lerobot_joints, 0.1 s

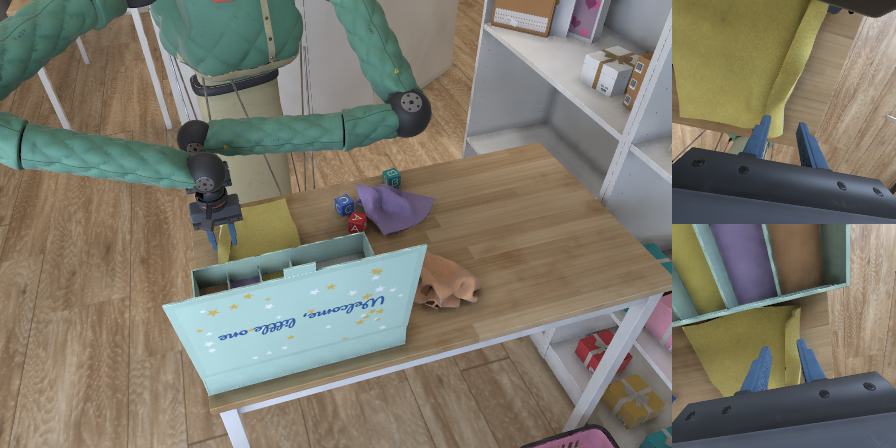R joints 77 57 -110 125 -115 70 83, 554 -243 79, 0 0 -100, -15 -99 0, 36. L joints 59 6 -97 113 58 -93 99, 418 -230 78, 0 0 -100, -15 -99 0, 36. Torso joints 836. Base. Camera 1492 -335 962, -67 28 -68, 42 91 -4
{"right_j1.pos": 77.0, "right_j2.pos": 56.9, "right_j3.pos": -109.9, "right_j4.pos": 125.1, "right_j5.pos": -115.5, "right_j6.pos": 69.6, "right_j7.pos": 83.0, "right_grip.pos": 33, "left_j1.pos": 59.4, "left_j2.pos": 5.5, "left_j3.pos": -97.2, "left_j4.pos": 112.5, "left_j5.pos": 57.6, "left_j6.pos": -93.0, "left_j7.pos": 99.4, "left_grip.pos": 33, "t1.pos": 835.6, "forward.pos": 0.0, "left.pos": 0.0, "turn_left.pos": 0.0}

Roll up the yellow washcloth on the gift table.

{"right_j1.pos": 75.2, "right_j2.pos": 59.0, "right_j3.pos": -110.4, "right_j4.pos": 124.0, "right_j5.pos": -116.2, "right_j6.pos": 65.0, "right_j7.pos": 80.4, "right_grip.pos": 27, "left_j1.pos": 58.8, "left_j2.pos": 4.4, "left_j3.pos": -99.0, "left_j4.pos": 110.5, "left_j5.pos": 57.1, "left_j6.pos": -94.4, "left_j7.pos": 99.5, "left_grip.pos": 27, "t1.pos": 834.8, "forward.pos": 0.0, "left.pos": 0.1, "turn_left.pos": 0.0}
